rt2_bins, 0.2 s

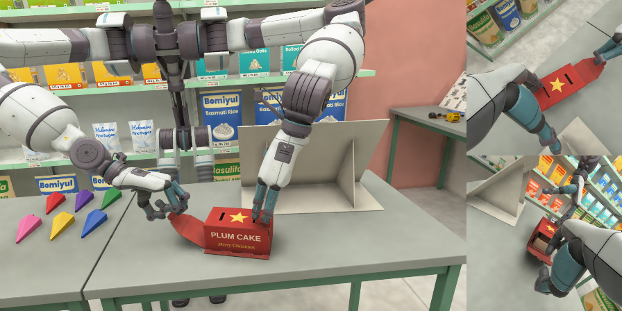R 623 32 62, 9 30 -95, 26 91 32, 16, tips 25 32 133, 25 84 135, 8 54 93. L 656 281 139, -58 -7 -81, -77 38 51, 119, tips 21 14 152, 30 -130 153, 6 -130 155. Base. Camera 1286 174 463, -94 4 -34, 7 100 -6

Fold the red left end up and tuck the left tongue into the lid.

0 129 130 125 128 128 128 220 128 128 128 128 128 128 128 128 128 128 128 128 128 128 128 0 128 128 128 128 128 128 128 128 128 128 128 128
